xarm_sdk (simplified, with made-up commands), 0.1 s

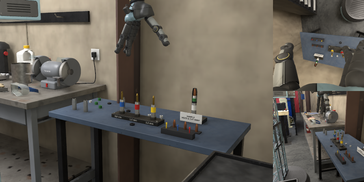R 502 -342 387, 1 -27 -96, -20 94 -26, 152, tips 0 -93 176, 30 122 159, 0 90 178, -30 122 159. Camera -339 -1160 449, 68 70 -20, 72 -69 0
arm.set_servo_cartesian([502.4, -341.8, 387.0, -164.8, -2.4, -168.9])
arm.set_gripper_position(850)
arm.move_thumb(0.0, -92.6, 175.9)
arm.move_index(30.3, 122.2, 159.3)
arm.move_middle(0.0, 90.2, 178.2)
arm.move_ring(-30.3, 122.2, 159.3)

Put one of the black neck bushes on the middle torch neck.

arm.set_servo_cartesian([512.9, -313.4, 393.7, -167.6, -2.6, -167.7])
arm.move_thumb(0.0, -92.3, 176.1)
arm.move_index(30.3, 125.1, 156.5)
arm.move_middle(0.0, 90.1, 178.2)
arm.move_ring(-30.3, 125.1, 156.5)
